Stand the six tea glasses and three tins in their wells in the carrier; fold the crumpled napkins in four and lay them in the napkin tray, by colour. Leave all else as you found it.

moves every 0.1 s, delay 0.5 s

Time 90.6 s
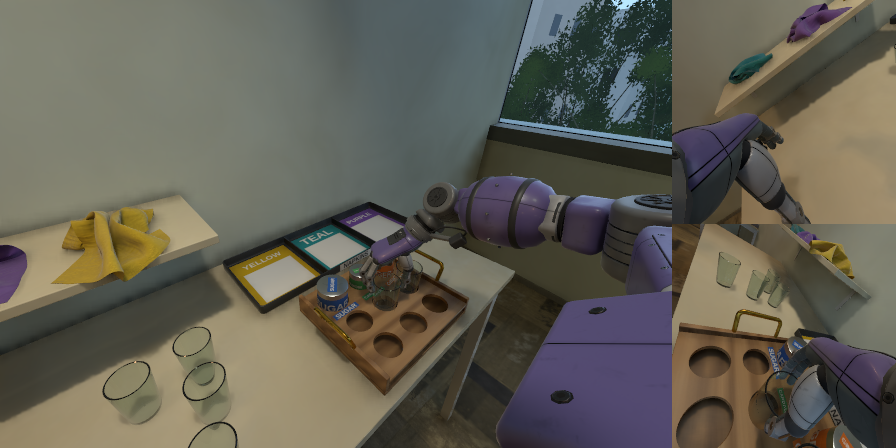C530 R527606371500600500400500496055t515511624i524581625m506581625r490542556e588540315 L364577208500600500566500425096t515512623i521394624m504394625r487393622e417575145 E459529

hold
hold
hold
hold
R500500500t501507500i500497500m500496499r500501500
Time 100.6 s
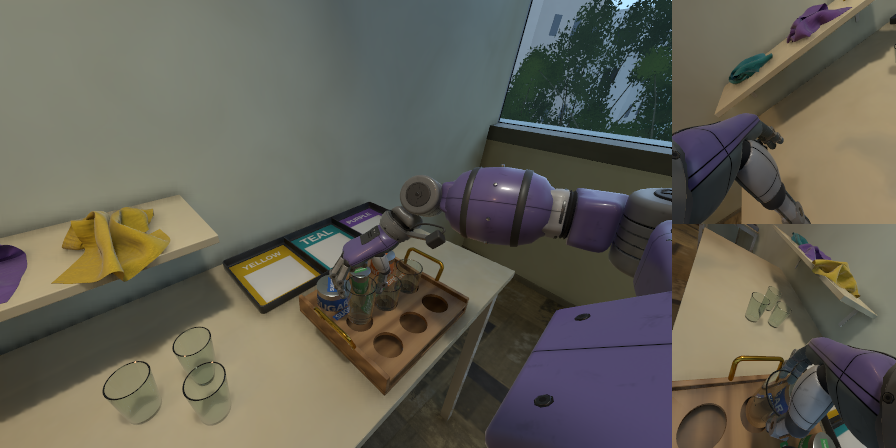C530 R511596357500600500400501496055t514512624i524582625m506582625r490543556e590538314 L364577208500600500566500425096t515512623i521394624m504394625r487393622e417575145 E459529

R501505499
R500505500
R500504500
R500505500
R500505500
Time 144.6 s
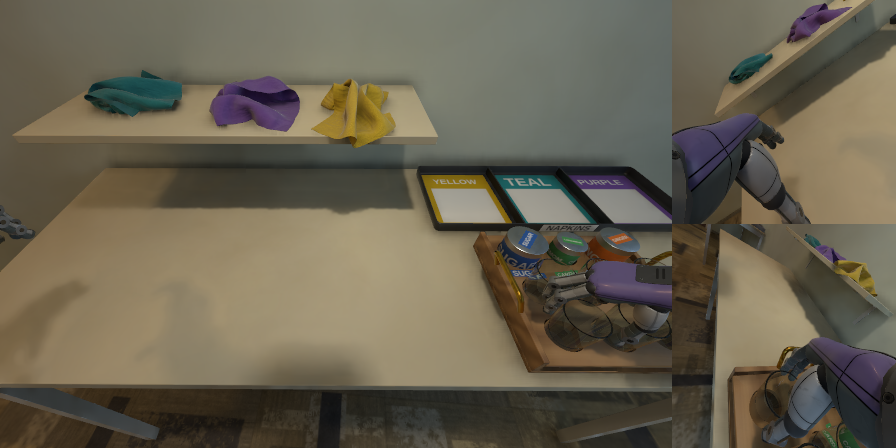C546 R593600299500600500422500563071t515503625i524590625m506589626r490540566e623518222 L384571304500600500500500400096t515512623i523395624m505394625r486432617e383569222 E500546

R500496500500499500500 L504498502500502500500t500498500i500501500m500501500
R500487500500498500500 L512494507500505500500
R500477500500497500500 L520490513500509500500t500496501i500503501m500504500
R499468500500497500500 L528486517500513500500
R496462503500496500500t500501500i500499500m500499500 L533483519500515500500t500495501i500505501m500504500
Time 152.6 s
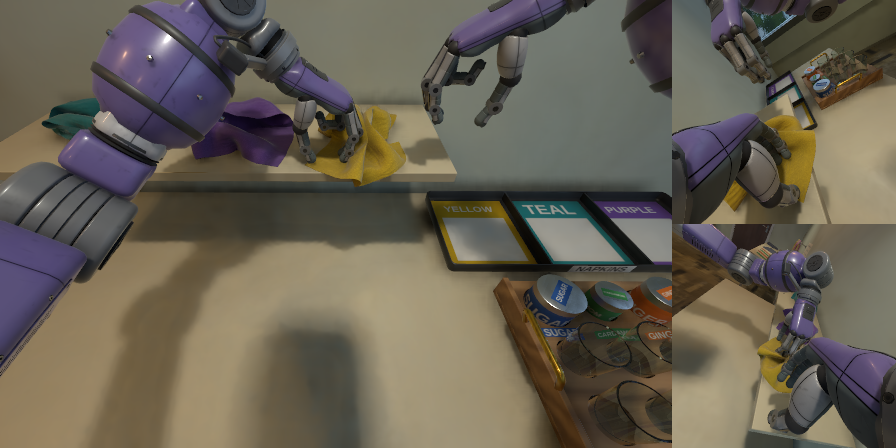C546 R539539342500600500404500528039t515520624i524574625m506574625r490541566e592534288 L494558349500600500401500483036t515479624i524428625m506428625r490460567e431547299 E500546

Lt500499500
Lt501489498i500504499m499505499r500500498
L500503500t502480495i499509498m499509497r500500497
Lt502474492i499513497m499512496r500500497
Lt502478492i499512497m500511496r500500497
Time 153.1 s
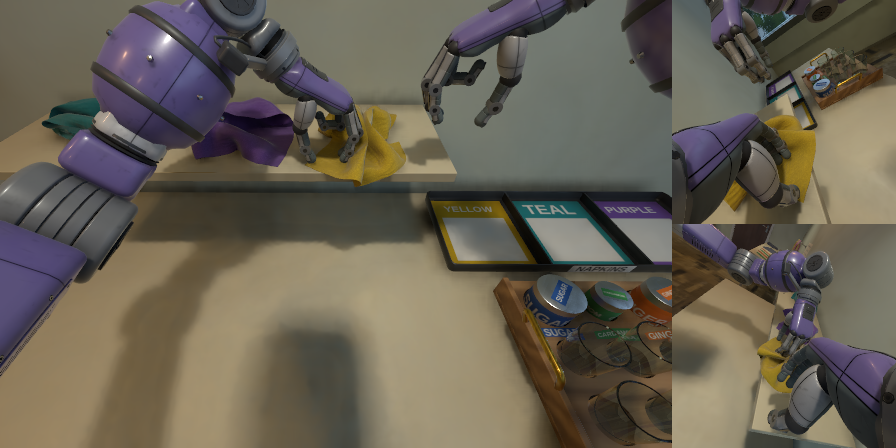C546 R540539342500600500404500528039t515520624i524574625m506574625r490541566e592534288 L494558349500600500401500483036t515479624i524428625m507428625r490460567e431547299 E500546

L499502500t501487495i499509498m500508498r500500497
L499502500t500497500i500504500m500504500r500500497
Lt500501502i500503501m500501501r500500497
L500503500t499504503i500501501m500500501r500499497
L500504500t499505503m500500501r500499497
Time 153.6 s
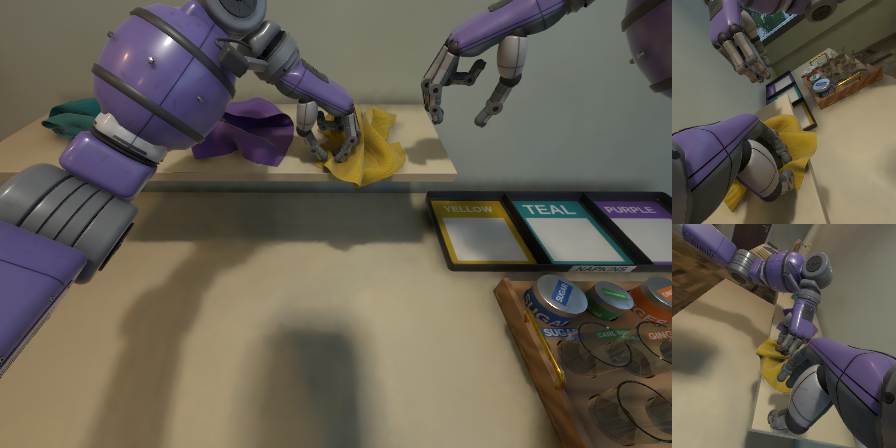C546 R539539342500600500404500528039t515520624i524574625m506574625r490541566e592534288 L494559349500600500401500483003t517456618i523439623m506439622r490460563e431548299 E500546

Lt500505502i500499501m500499501r500500499
Lt500507503i501497502m500498502r500501503
Lt499507503i501494502m500496502r500501509
L499504501t500501501i501496501m500499501r500500507
L499504500t500495499i500499500m500502499r500499501
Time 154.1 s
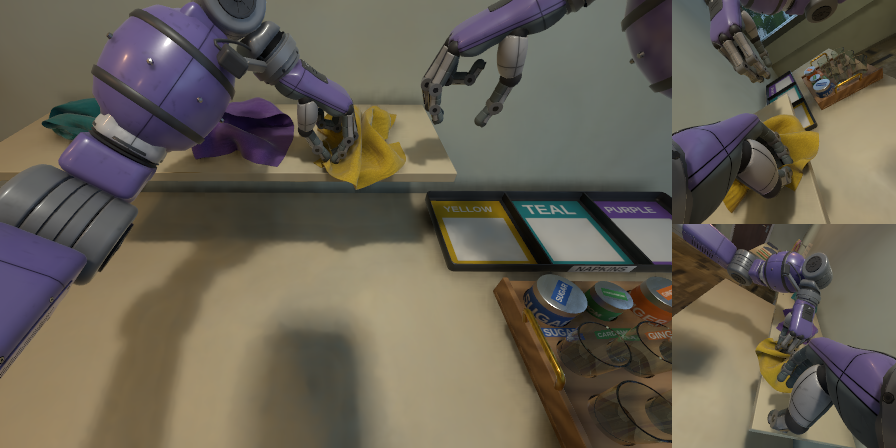C546 R539539342500600500404500528039t515520624i524574625m506574625r490541566e592534288 L494559349501600500401501483000t516457621i523442623m506442623r490459558e431548299 E500546

Lt500494498i500501500m500504499r500500497
Lt501487495i499505499m500506498r500500497
L500503501t502480491i499510497m499510496r500500497
Lt502481491i499510497m499509496r500500497
Lt502480490m499509495
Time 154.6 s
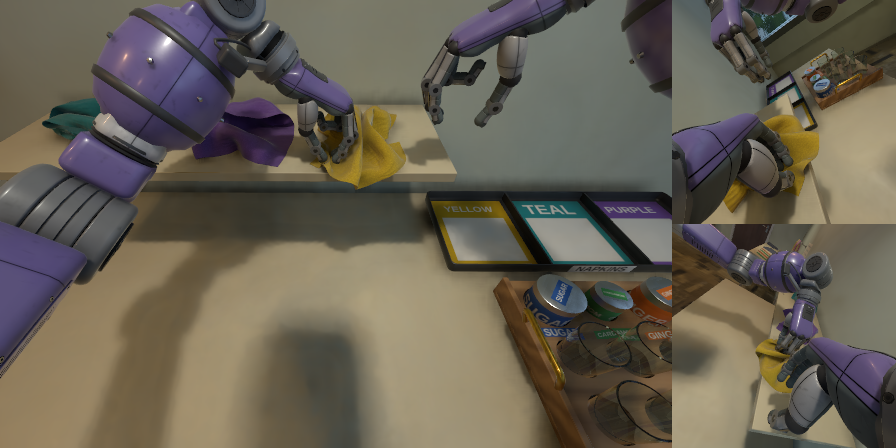C546 R539539342500600500404500528039t515520624i524574625m506574625r490541566e592534288 L494559349500600500401500483005t516460623i523440624m506440624r490460565e431548299 E500546

Li498511496m500509495r500499497
Lt503480490m500510496
L500504500r500499498
Lr500499498
Lt503479490i498512496m500510495
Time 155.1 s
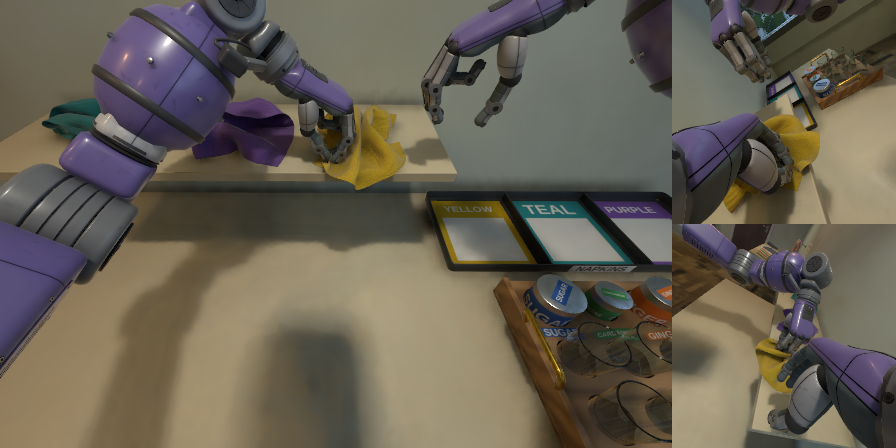C546 R540539342500600500404500528039t515520624i524574625m506574625r490541566e592534288 L494559350500600500401501483000t516454621i524442624m505445623r490460560e431548299 E500546

Lr500499499
hold
Lm500511495
Lt502478489
L499502499i497513495
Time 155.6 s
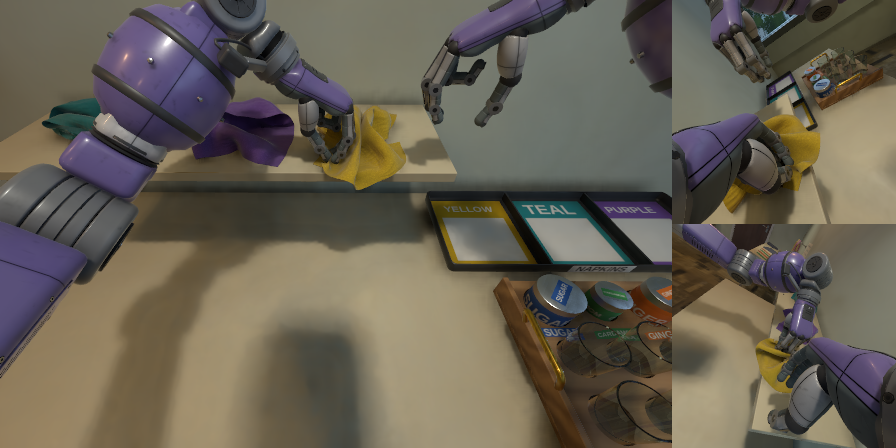C546 R540539342500600500404500528039t515520624i524574625m506574625r490541566e592534288 L494559350501600500401501483000t516454621i523443624m505445623r490458556e431548299 E500546

L499497499
L498491500
L498484500
L495481499m498511494
L491482499
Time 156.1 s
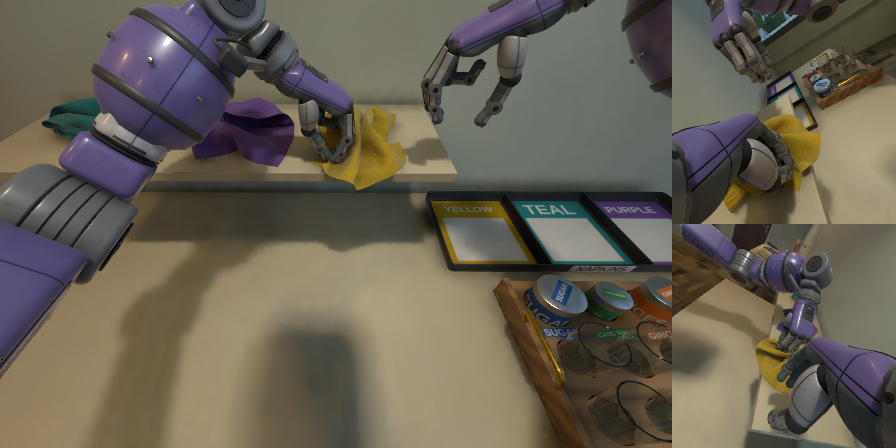C546 R539539342500600500404500528039t515520624i524574625m506574625r490541566e592534288 L494559350501600500401501483000t517454622i524443624m507446624r490457556e431548299 E500546

L488484499
L486486498
L486489497
L487490497
L490492498
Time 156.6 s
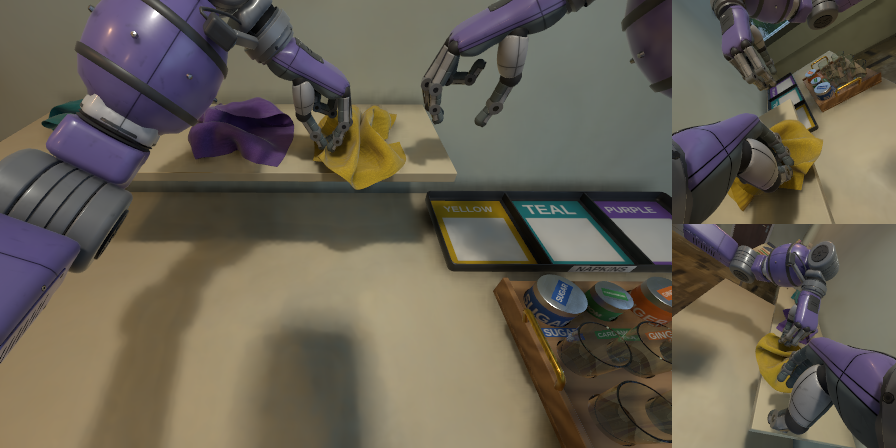C546 R539539342500600500404500528039t515520624i524574625m506574625r490541566e592534288 L492552349500600500401500483000t516454622i523442625m505446624r490457556e431544300 E500546

L493494499
L495496499
L497498499
hold
hold
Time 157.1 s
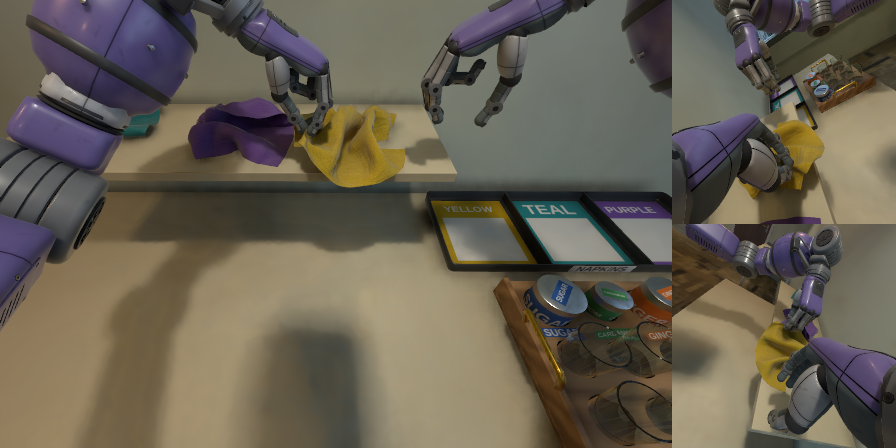C546 R539539342500600500404500528039t515520624i524574625m506574625r490541566e592534288 L485545348500600500401500483000t516454622i523442625m504446624r490457556e427540299 E500546

hold
R495503502500497500500i500499500m500499500
R490506503500493501500t500502501i500498500m500498500
R484508505500489501500t500504500m500498499r500500499
R482510507500487501500t500501500m500498500r500499500
